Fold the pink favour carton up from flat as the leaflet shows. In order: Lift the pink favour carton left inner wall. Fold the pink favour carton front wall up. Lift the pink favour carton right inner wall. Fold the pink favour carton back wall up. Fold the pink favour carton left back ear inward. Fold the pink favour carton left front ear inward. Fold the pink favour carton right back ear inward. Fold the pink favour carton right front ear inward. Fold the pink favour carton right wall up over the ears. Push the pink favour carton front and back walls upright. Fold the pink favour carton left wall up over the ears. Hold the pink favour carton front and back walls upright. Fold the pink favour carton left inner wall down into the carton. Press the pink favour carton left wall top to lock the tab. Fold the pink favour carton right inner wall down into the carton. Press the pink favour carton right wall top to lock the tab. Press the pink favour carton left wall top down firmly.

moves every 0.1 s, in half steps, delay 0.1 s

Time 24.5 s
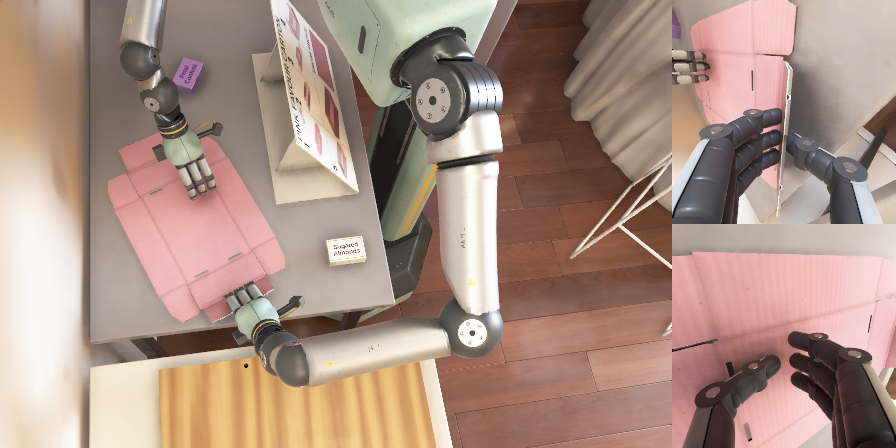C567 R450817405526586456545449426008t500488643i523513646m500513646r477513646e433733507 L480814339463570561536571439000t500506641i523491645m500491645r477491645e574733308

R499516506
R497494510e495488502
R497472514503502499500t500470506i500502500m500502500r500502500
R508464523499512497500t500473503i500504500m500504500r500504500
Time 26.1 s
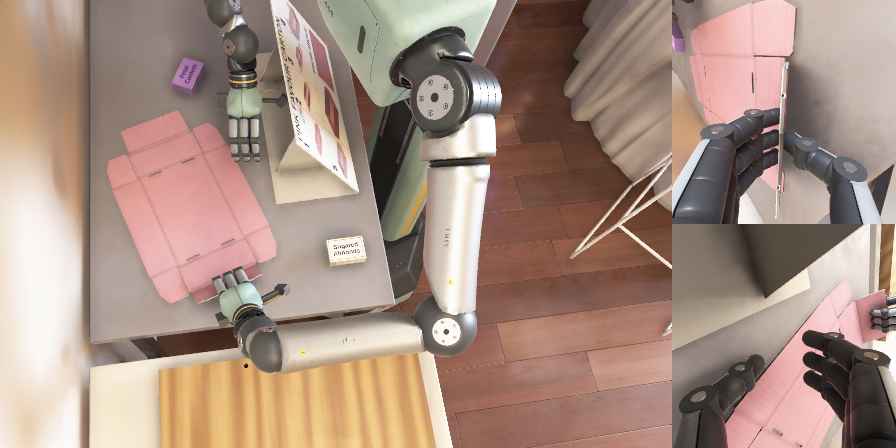C567 R477811425507574434496434425037t500472645i523526647m500526647r477526647e453735544 L473814347469571564531571436000t500506641i523491645m500491645r477492645e565736309

hold
hold
L503498504
L505498503
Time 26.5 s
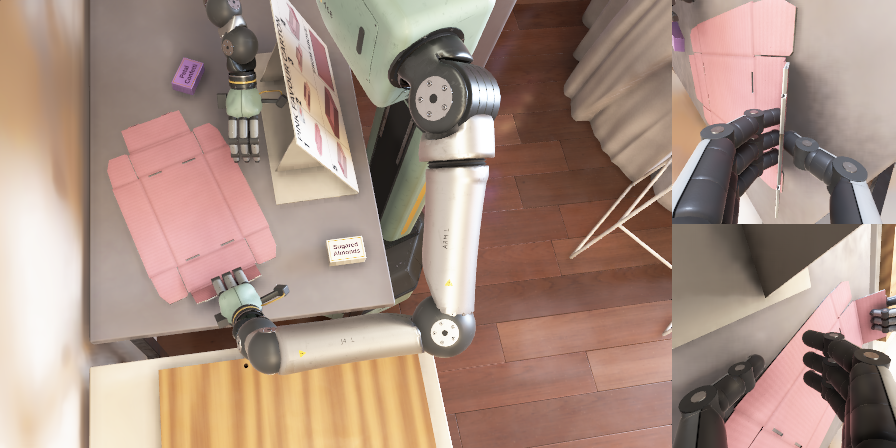C567 R477811425507574434496434425037t500472645i523526647m500526647r477526647e453735544 L473814347469571564530571436000t500506641i523491645m500491645r477492645e565737309

hold
hold
L502500501
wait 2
R502504501 L501486503504500493500
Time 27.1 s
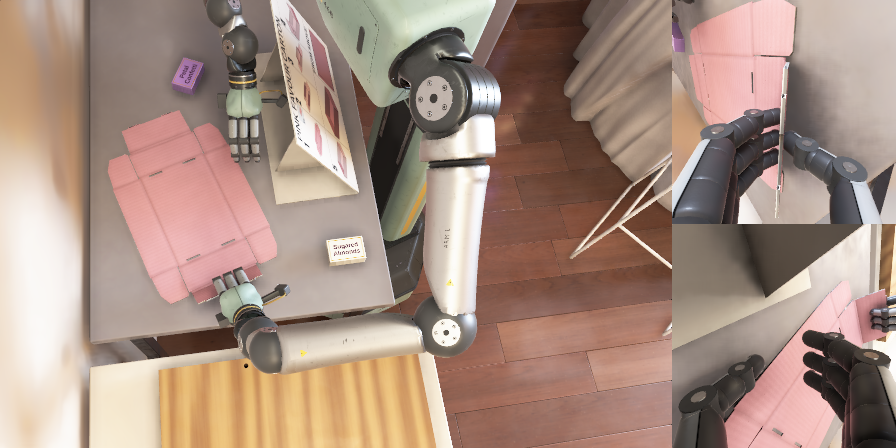C567 R477811425507574434496434425037t500472645i523526647m500526647r477526647e453735544 L473814347470571564531571436000t500506641i523491645m500491645r477492645e565736309

R504508500 L499472502507500488500
R504510500e497502494 L497466501506500485500
R500508500 L499470502506500485500
R492506498499506502500 L499482502505502491500
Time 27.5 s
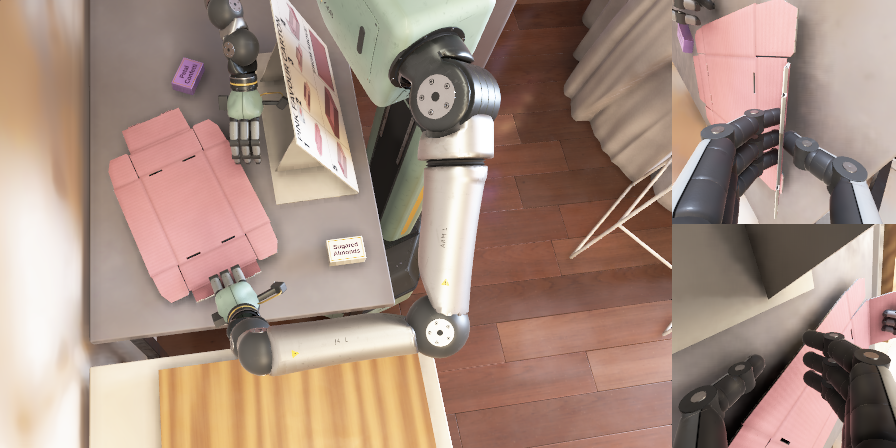C567 R477813425507574434496434425037t500472645i523526647m500526647r477526647e453735543 L473808347476571567538570440000t500506641i523491645m500492645r477492645e560735309

R483504493500514500500 L501494503502502496500
R475502487502520501500
R465500484502524501500t500502500i500498500m500498500r500498500
R463500485502520501500t500503499i500499500m500499500r500499500 L502498501
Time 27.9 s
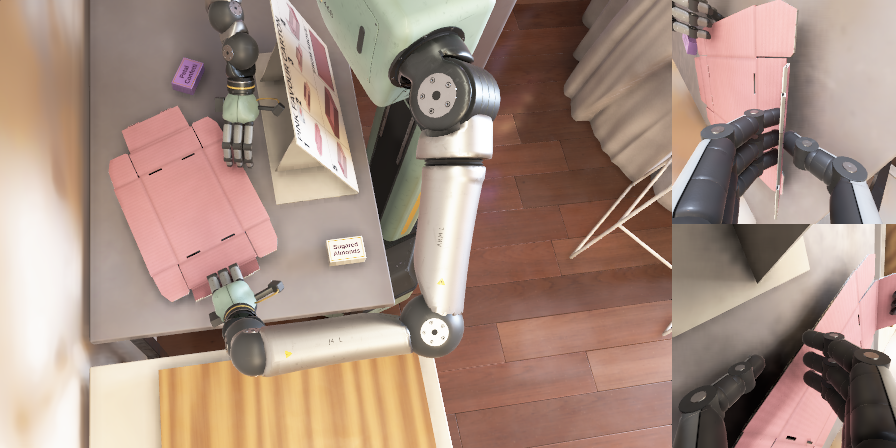C567 R471814422497575434486434426037t500472645i523526647m500526647r477526647e453738542 L473807347478570567539570440000t500506641i523491645m500491645r477492645e559735309

R468502488502512501500t500509498i500496499m500496499r500496499
R480502494t500503500i500498500m500498500r500498500
R495502504t500504500i500496500m500496500r500496500
R502500510t500497501i500496501m500496501r500496501
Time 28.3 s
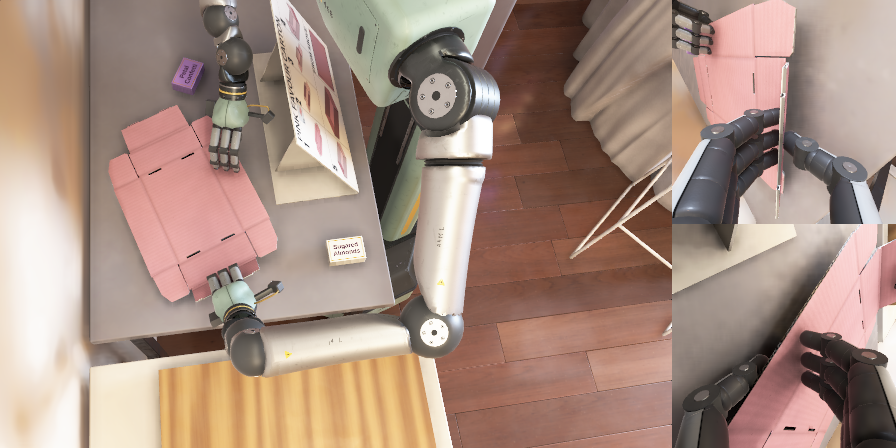C567 R466814421494575435482435426029t500477644i523523646m500523646r477523646e452738541 L473807347478570568539570440000t500506641i523491645m500492645r477492645e559735309

R504500509i500496500m500496500r500496500
R504502509i500495500m500495500r500495500
Ri500495500m500495500r500495500 L502500501500500500500t500484491i500512494m500511495r500510495
R503500504i500495500m500495500r500495500 L502512501498500504500t500495498i500504499m500504499r500503499
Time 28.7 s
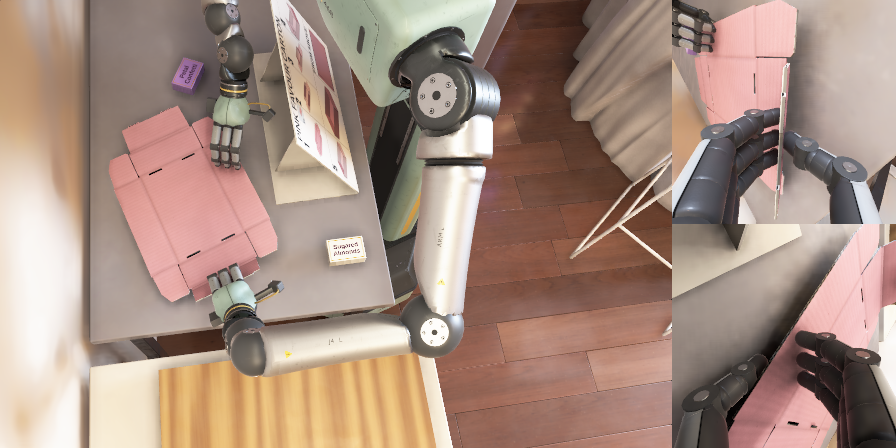C567 R467815422494575435482435426025t500474645i523518647m500517647r477517647e453738542 L473808347477570567538570440000t500506641i523491645m500491645r477492645e559735309

Ri500495500m500495500r500495500 L504524500495500506500t500501500i500499500m500499500r500499500
Ri500501500m500495500r500495500 L508532502482500509500
Ri500502500m500495500r500495500 L510534503472502510500t500499499i500501499m500501499r500501499
Rt500509498i500495499m500497499r500497499 L507526504474502502500i500501500m500501500r500501500
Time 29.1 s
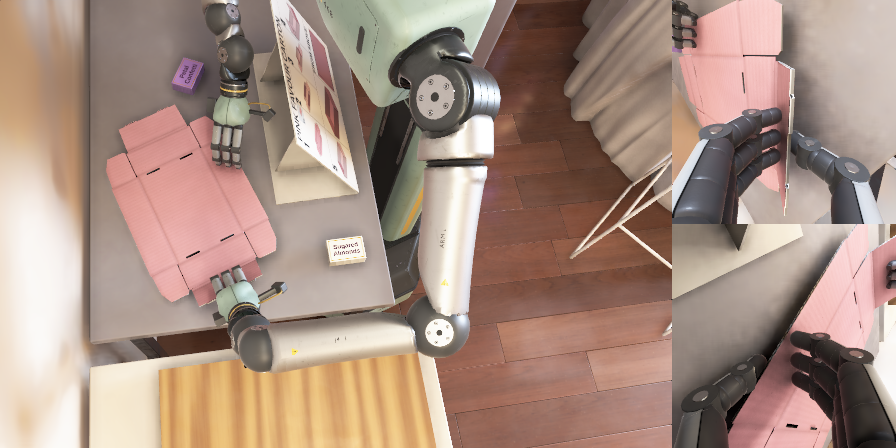C567 R467815422494575435482435426021t500474645i523516647m500512647r477512647e453738542 L474814347474576559534565432002t500509642i523489646m500490645r477491645e563736309

Rt500521492i500488496m500492496r500492496 L504512500480500496500t500500499i500500499m500499500r500498500
Rt500532485i500481493m500485493r500485493 L507504486483500493500t500504500i500495500m500494500r500493501
Rt500528485i500483493m500485493r500485493 L516500470488500493500t500511501i500490500m500489500r500488501
Rt500491505i500504503m500504503r500505503 L521496459493500496500t500514501i500489500m500488500r500490501
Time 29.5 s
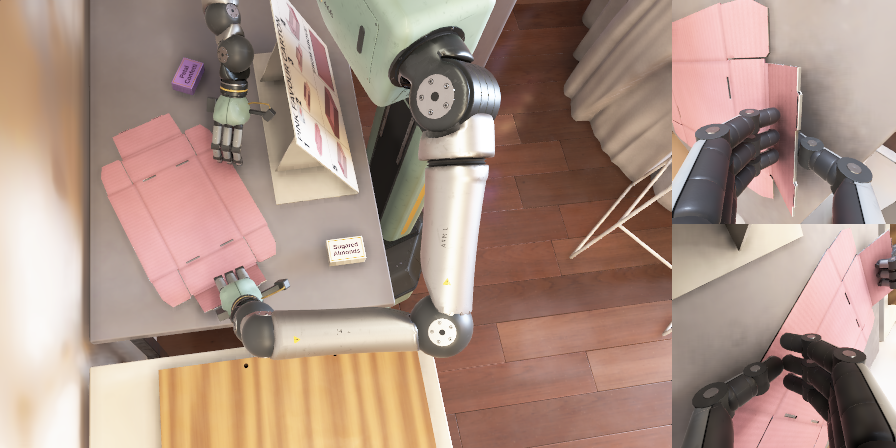C567 R466815422494575435482435426000t500496637i523498641m500507644r477498640e453738542 L476816342477584549536554424015t500515643i523482646m500483645r477483646e563734308

Rt500489508 L527490453t500507502i500497501m500497501r500498501
Rt500492507 L523474460m500500501r500500501
L517456473t500501502i500500501m500500501
Rt500502501 L506444492498500499500t500497501i500503500m500502500r500502500
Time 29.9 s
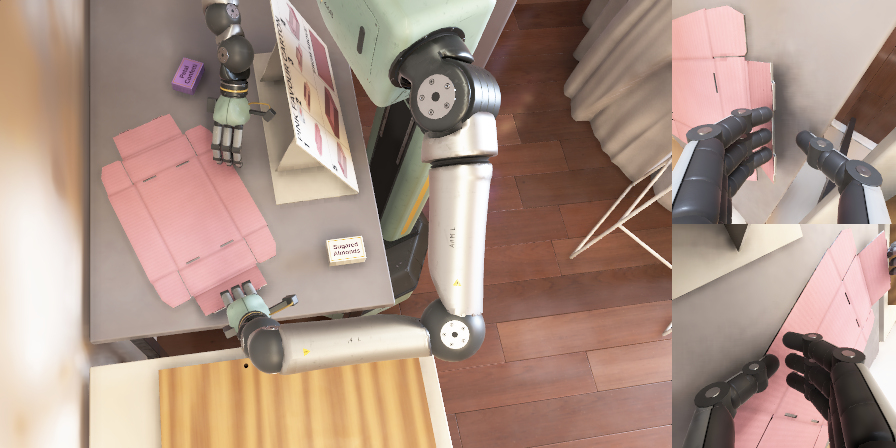C567 R467815422494575435482435426005t500486645i523509646m500509646r477509646e453738542 L480811335477585548536553424023t500521645i523480647m500480646r477482647e567730306

Rt500509496i500495498m500495498r500495498 L498444504496500498500t500499500m500501500
Rt500501500i500500501m500501500r500500501 L499464506t500490496i500507498m500506498r500506498
Rt500503499i500499500m500499500r500499500 L501488503498500499500t500498500i500502500m500502500r500501500
Rt500508497i500497499m500497499r500497499 Lt500495499i500502500r500502500
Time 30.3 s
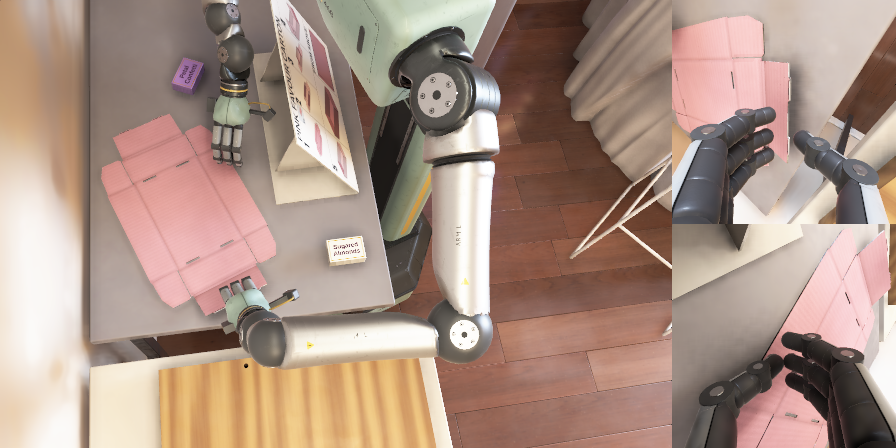C567 R467815422494575435482435426000t500490644i523508646m500508646r477508646e453738542 L480804335478586546537551423014t500516643i523485646m500484646r477485646e568727305

Rt500499501i500502500m500502501r500501500 Lt500491497i500504499m500504499r500505499
Rm500502501 Lt500502501i500499500m500499500r500499500
Ri500503501r500503501 L501498503m500500501
Li500498501m500499501
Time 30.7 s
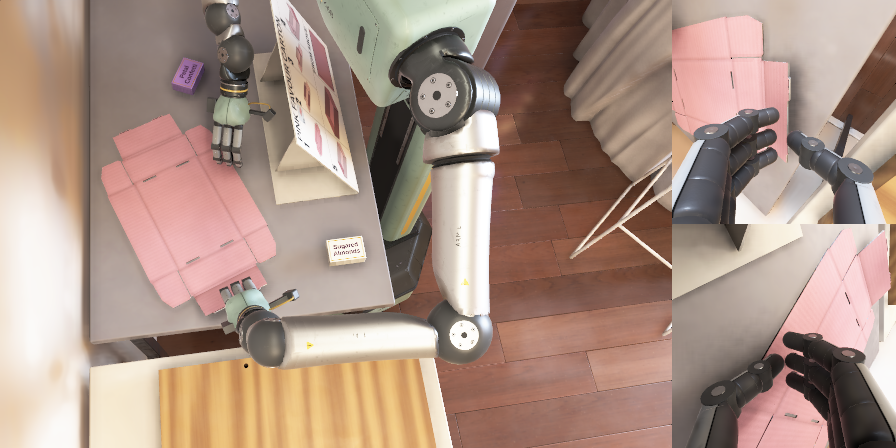C567 R467815422494575435482435426001t500490644i523509646m500509647r477509646e453738542 L480804335478586546537551423013t500515644i523485646m500484646r477486646e568727305

L499498502
hold
hold
hold
R510496503497496501500t500496500i500504500m500504500r500504500 L501530507502492501500
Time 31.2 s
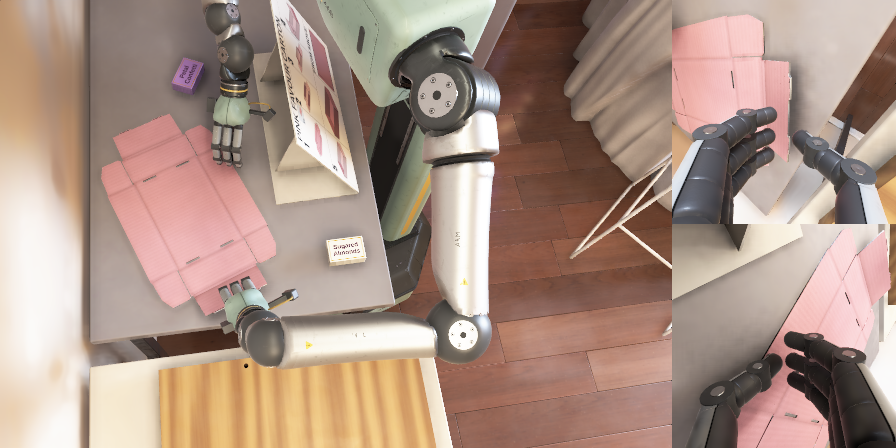C567 R467815422494575435482435426002t500489644i523509646m500509647r477509646e453738542 L480804335478586546537551423016t500518645i523484647m500484647r477484646e567727305

R520494506497490501500t500497500i500502500m500502500r500502500 L499562515504484502500
R525492509499488502500t500495500i500505500m500505500r500505500 L495562522504488505500
R523492508499488502500t500498500i500502500m500502500r500502500 L488542527506496505500
R523492508498488499500t500495500i500505500m500505500r500505500 L482518534510500507500
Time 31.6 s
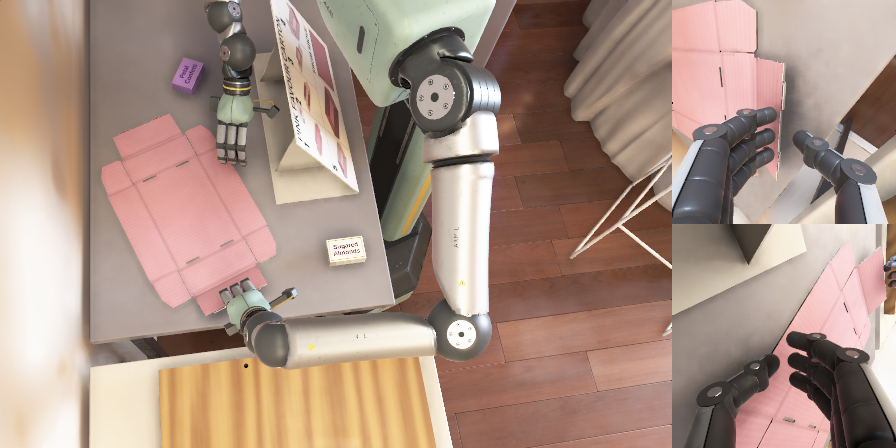C567 R471813423498575433489434426010t500485645i523513646m500513647r477513646e454737543 L478815339473583548541555428016t500518645i523484647m500484647r477484646e568733308

R523492508498486499500t500498500i500502500m500502500r500502500 L480498537515500510500t500499500i500502500m500502500r500501500
R523494508499486502500t500495500i500505500m500505500r500505500 L483486532522500514500i500501500m500501500r500499500
R524494506499488502500t500493500i500507500m500507500r500507500 L490482524524500515500t500493498i500503499m500503499r500503499
R516494504t500490500i500510500m500510500r500510500 L497490510515500510500t500484493i500508497m500508497r500508497
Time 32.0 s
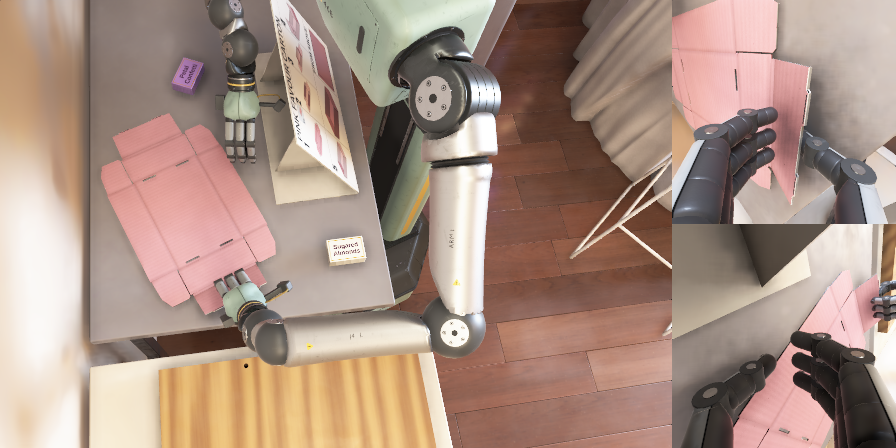C567 R475812424504574433495433426017t500482645i523517646m500517647r477517646e454736544 L474814346467574558537567435015t500517645i523485647m500485646r477484646e569735309

Rt500491500i500508500m500509500r500509500 L503500499t500474486i500514494m500514494r500514495
Lt500473484i500516494m500515494r500515494
Lt500479487i500514494m500513495r500512495
Ri500501500m500501500r500501500 Lt500481489i500514494m500513495
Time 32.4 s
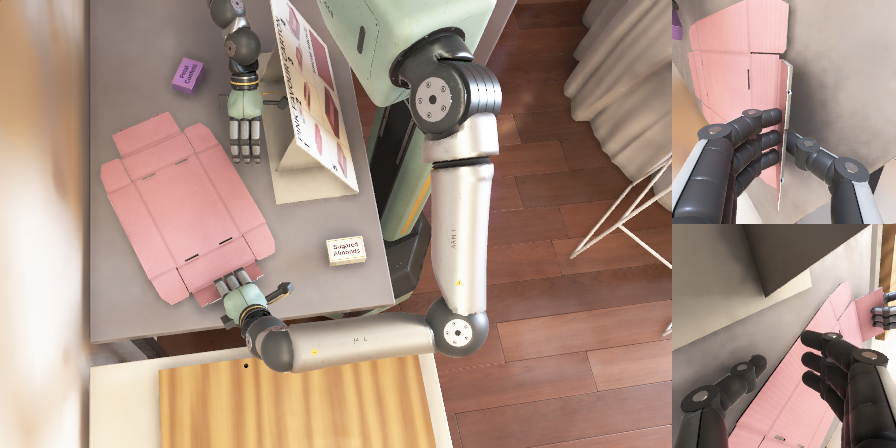C567 R477812424505574433496433426035t500473645i523526647m500526647r477526646e454735544 L474814346465571561535571438000t500506640i523490645m500491644r477491644e569736309

Li500515493m500514494r500512495
Lt500480488
Lr500512495
L502500501
L503500499
hold
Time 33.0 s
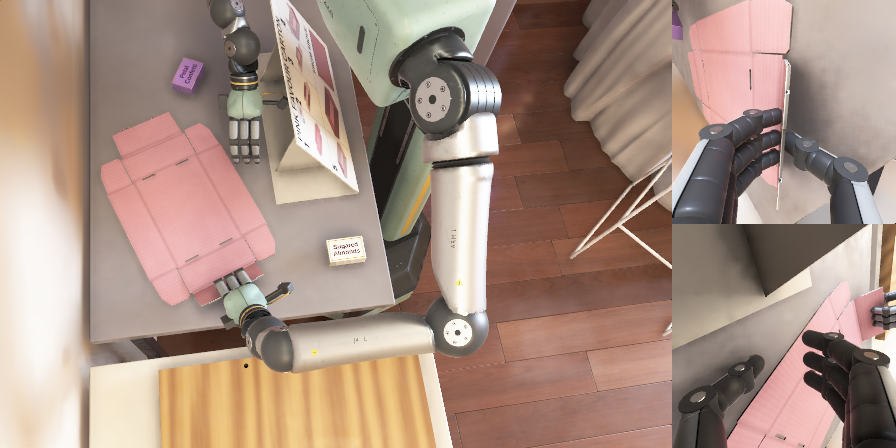C567 R477812424505574433496433426037t500472645i523526647m500527647r477527646e454735544 L474814346465571561535571439000t500506641i523491645m500491645r477491644e569736309

hold
hold
L502494501500504500500
L502490501500508500500
L502492501500512500500
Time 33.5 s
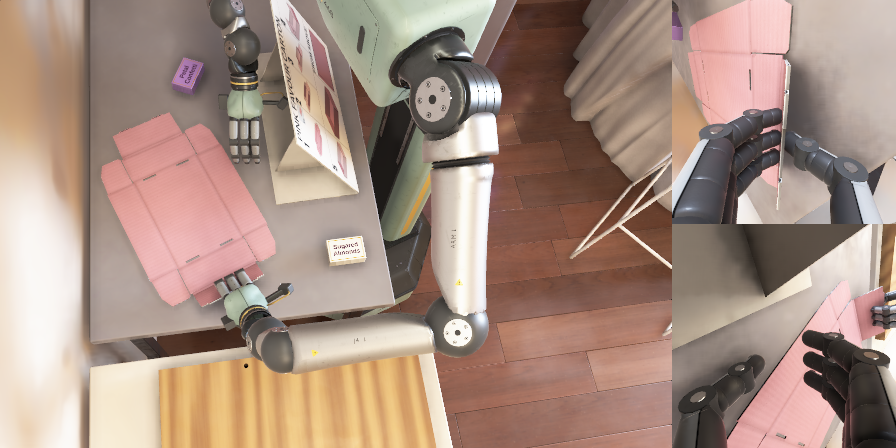C567 R477812424505574433496433426037t500472645i523526647m500527647r477527646e454735544 L474813346466570562534571438000t500506641i523491645m500491645r477491644e568735309

L504498502500512500500
L505500503498512499500
L503496504499510497500t500481489r500512495
R501502503 L499486502502506492500
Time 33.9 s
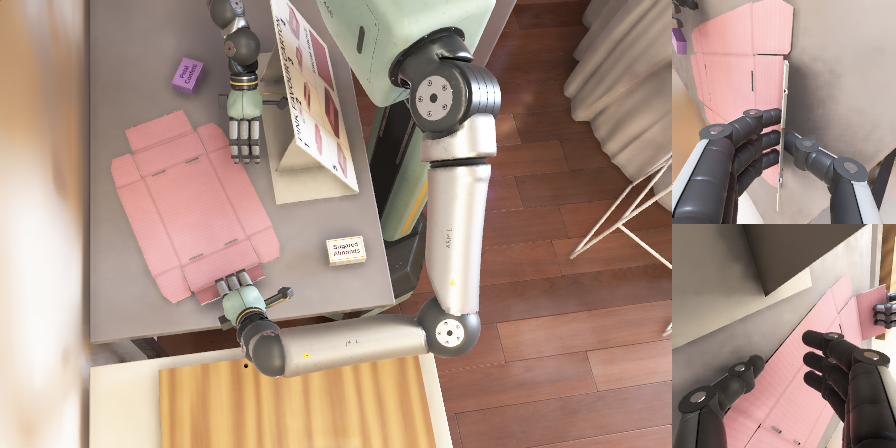C567 R477812424505574433496433426037t500472645i523526647m500527647r477527646e454735544 L475813346471571565528571435000t500506641i523491645m500491645r477492644e564735309

R501506503 L495476502506502485500
R502506501 L492472503508500481500
R502504501 L494472503508502484500e455486495
R500502500 L497482501506500489500e471486494
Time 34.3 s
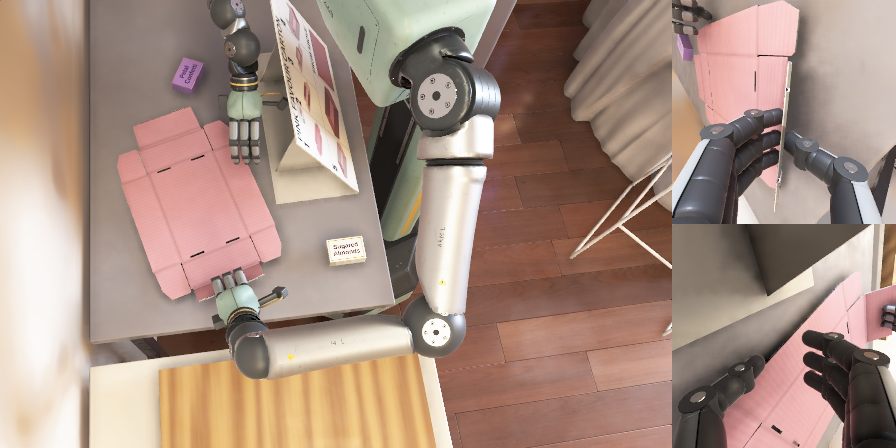C567 R476813424505574433496433426037t500472645i523526647m500527647r477527646e454736544 L474808346479570568535570438000t500507641i523493644m500492644r477491645e557734308

Lt500479488i500512495r500514493
hold
hold
hold
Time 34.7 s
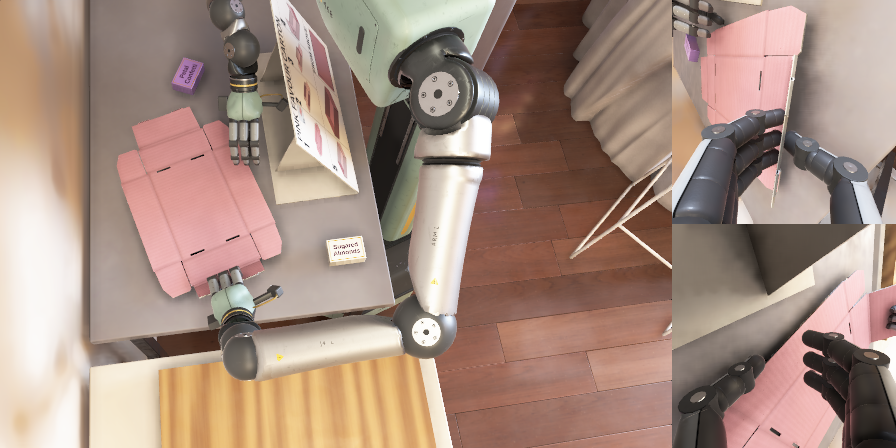C567 R476813424505574433496433426037t500472645i523526647m500527647r477527646e454736544 L473807346482570569537570439000t500507641i523493644m500492644r477491645e556733308

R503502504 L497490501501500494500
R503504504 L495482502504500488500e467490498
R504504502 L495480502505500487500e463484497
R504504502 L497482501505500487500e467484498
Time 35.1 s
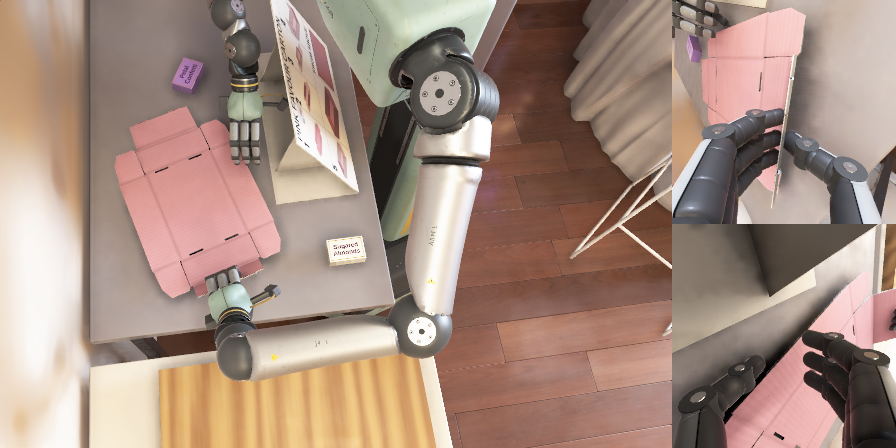C567 R477814425505574433496433426037t500472645i523526647m500527647r477527646e454737544 L472804346486569571542569441000t500507641i523493644m500492644r477491645e551731308

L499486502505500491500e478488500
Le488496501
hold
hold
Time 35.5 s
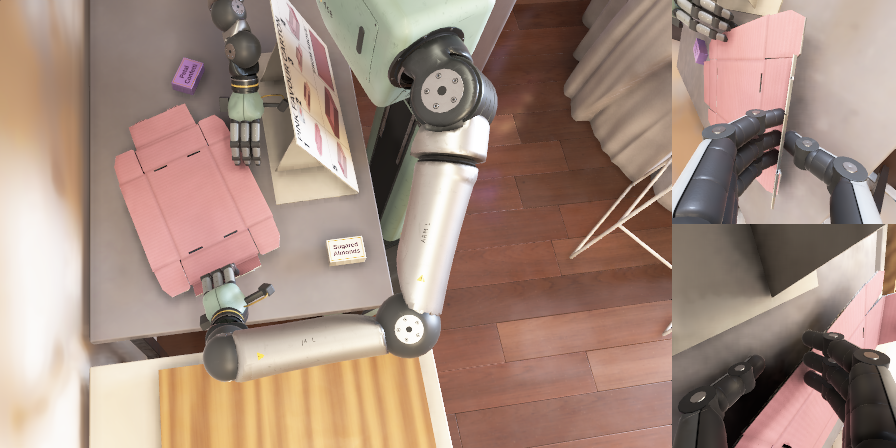C567 R477814425505574433496433426037t500472645i523526647m500527647r477527646e454737544 L472803346489568572544569442000t500507641i523493645m500492644r477491645e549730307

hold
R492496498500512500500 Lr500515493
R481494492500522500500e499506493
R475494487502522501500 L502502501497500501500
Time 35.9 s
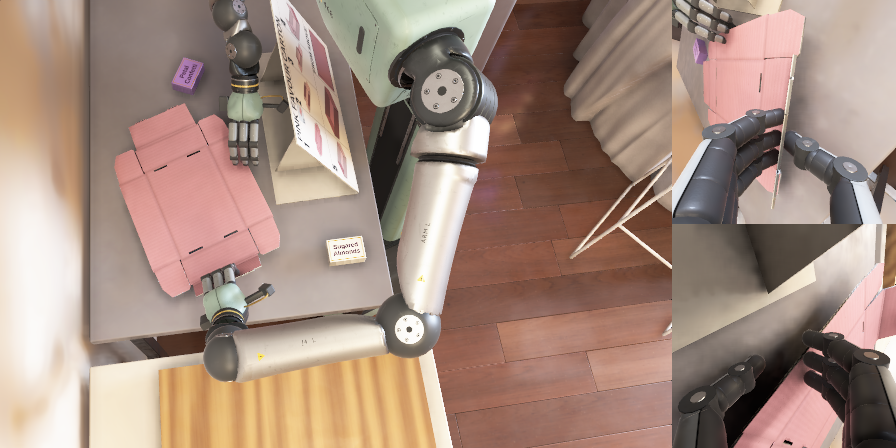C567 R475814424500574433490433426037t500472645i523526647m500527647r477527646e454737544 L472803346489568572544569442000t500507641i523493645m500492644r477491645e549730307

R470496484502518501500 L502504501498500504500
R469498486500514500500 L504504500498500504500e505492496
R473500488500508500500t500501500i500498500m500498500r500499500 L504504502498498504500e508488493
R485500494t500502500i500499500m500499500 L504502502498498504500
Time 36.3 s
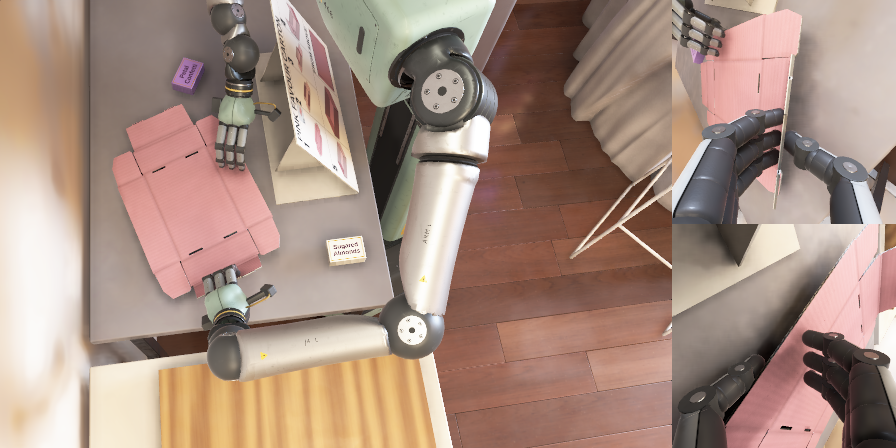C567 R467814420492575434483434427036t500472645i523525647m500526647r477526646e453739541 L472804346486569571543569442000t500507642i523492645m500492644r477492644e551728306

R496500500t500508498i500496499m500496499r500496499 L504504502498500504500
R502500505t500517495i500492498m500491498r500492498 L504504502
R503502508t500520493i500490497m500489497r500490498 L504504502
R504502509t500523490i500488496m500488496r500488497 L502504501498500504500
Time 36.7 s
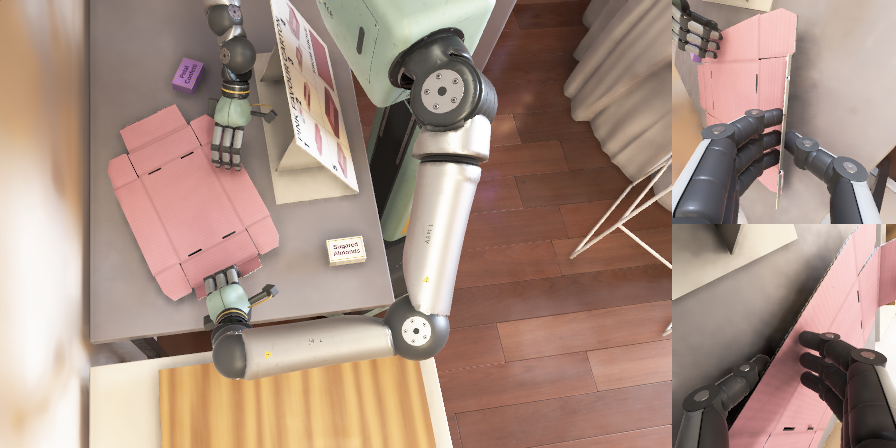C567 R467814421493574434483434427018t500484642i523520645m500519645r477520645e453738542 L473805346486569571542569441000t500507642i523492645m500492644r477492644e552728306

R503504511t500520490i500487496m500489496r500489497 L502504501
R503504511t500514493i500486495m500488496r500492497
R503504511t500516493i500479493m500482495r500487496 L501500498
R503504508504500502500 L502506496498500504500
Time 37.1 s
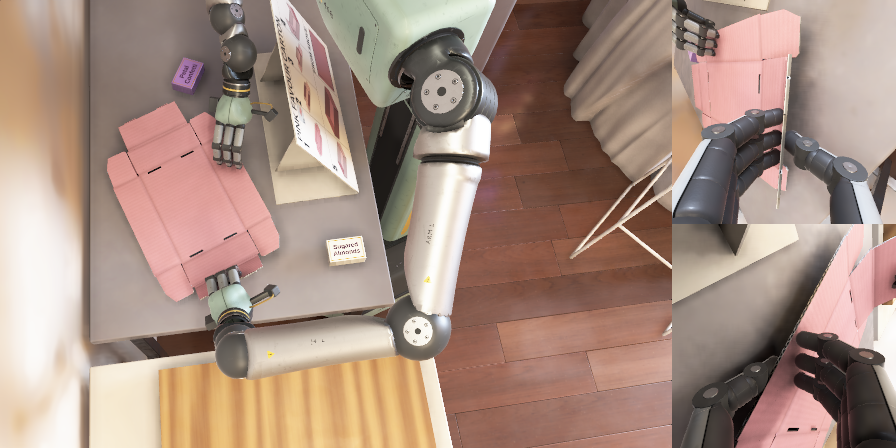C567 R467814422492573432482432429009t500491639i523520645m500518645r477515644e454738543 L473806346485569571541570441000t500507642i523492645m500492644r477492644e552729306

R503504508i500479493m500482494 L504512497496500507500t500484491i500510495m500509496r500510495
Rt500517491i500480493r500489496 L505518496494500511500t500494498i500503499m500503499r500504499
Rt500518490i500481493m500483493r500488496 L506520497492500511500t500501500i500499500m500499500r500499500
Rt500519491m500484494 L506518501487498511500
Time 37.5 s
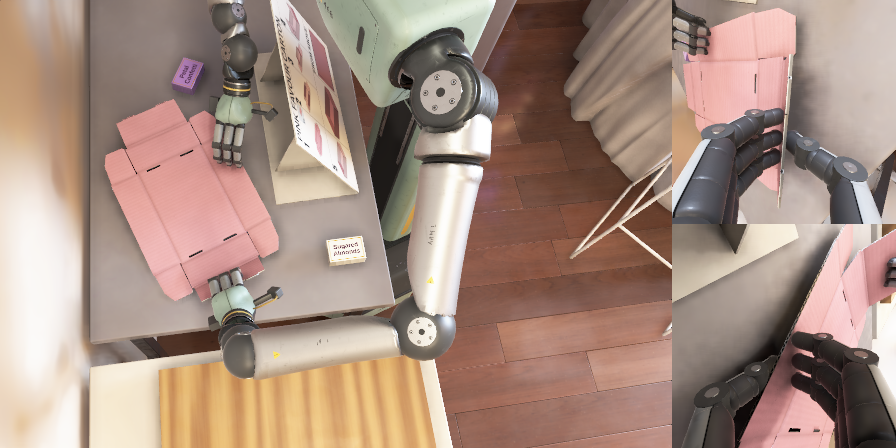C567 R467814422491573432482432429006t500490640i523515645m500514645r477513644e455738543 L474811346481570569536570438000t500508643i523491645m500491645r477491645e556730307

L506516505483496511500t500500499i500499500
L506514510479494509500t500500499m500499500r500499500
Rt500519490i500486495 L506514510481494506500m500499500r500499500
Rt500520489i500484494m500484494r500487495 L504512509481496501500t500503499i500496500m500496500r500496500
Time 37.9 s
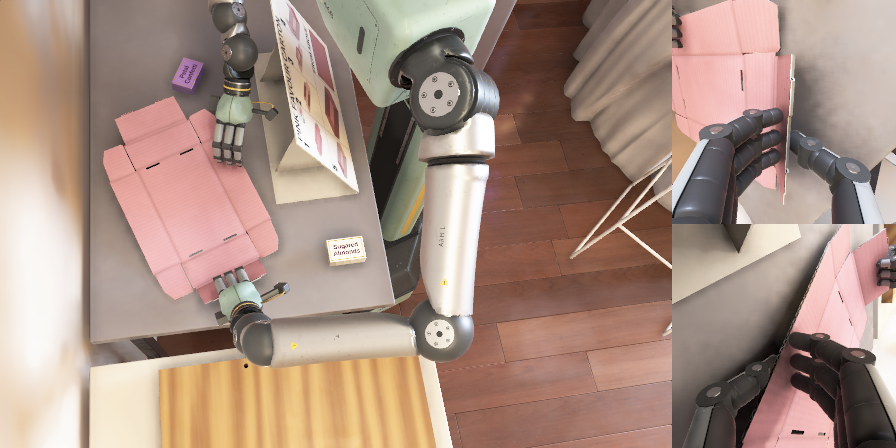C567 R467814423491573432482432429004t500491641i523513644m500513645r477513644e455738543 L475815347474577558534563431003t500510643i523490645m500490645r477490645e563730306

L504508502484500496500t500510501i500489501m500491501r500491501
L509504487486500493500t500513502i500487501r500491502
L515502472488500493500t500513502i500492501m500493502r500493502
L524498458t500506501i500497500m500496501r500496501
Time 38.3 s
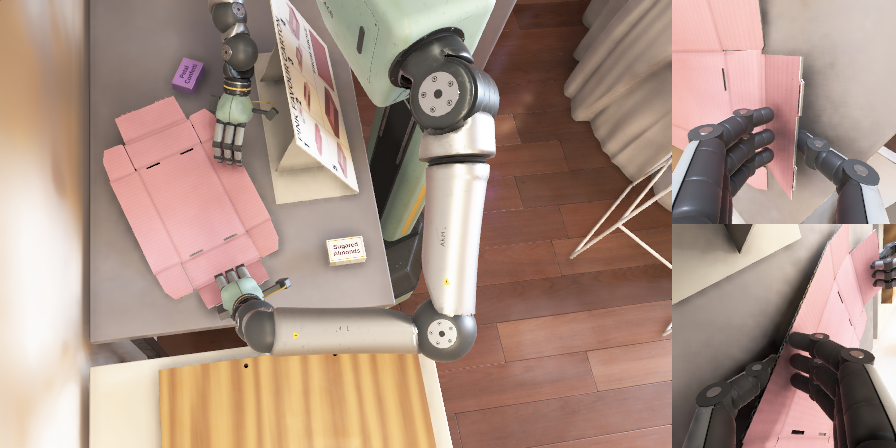C567 R467814423491573432483432429004t500491641i523513645m500513645r477512644e455738544 L477816343477584548536554424023t500522644i523479646m500481646r477481647e563729306

L527490453t500500501i500502500m500499501r500499500
L524474458498500499500t500498500i500501500m500501500r500502500
L514456473t500492498i500504499m500505499r500505499
L505444491498500499500t500500501i500501500m500501500r500501500
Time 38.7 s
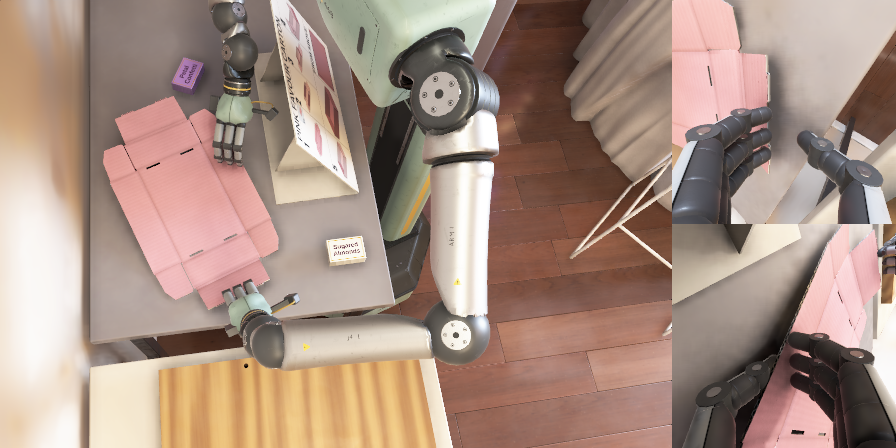C567 R467814423491573432483432429004t500491641i523513645m500513645r477512644e455738544 L481810335477585547537553423019t500519644i523481646m500483646r477483646e567724304

L500444504498500499500t500498501i500504500m500502500r500502500
L499466506498500499500t500495498i500503499m500503499r500503499
L501488503t500483493i500509497m500509497r500510497
Lt500499500i500501500m500501500r500500501
